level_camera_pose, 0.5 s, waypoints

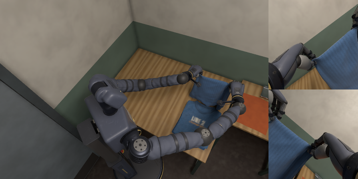R 479 1089 686, 18 73 66, 14 -68 72, 0, tips 25 38 124, 22 56 127, 5 48 125, -13 47 122, -27 48 109. L 301 1094 803, 37 89 27, -61 46 -65, 2, tips 12 -36 124, 21 -52 126, 4 -55 129, -12 -47 121, -27 -49 109. Base. Camera 2243, -14 83 55, 99 16 0
R620772421518573566514432572000t500500500i500500500m500500500r500500500l500500500 L575773451537589527439546435002t500500500i500500500m500500500r500500500l500500500 B500500500

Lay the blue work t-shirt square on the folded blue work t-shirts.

R598800389499586550514450586000t498542474i496468484m500488493r500501500l500501500 L554801419536589527441544433000t509456474i497527486m502520489
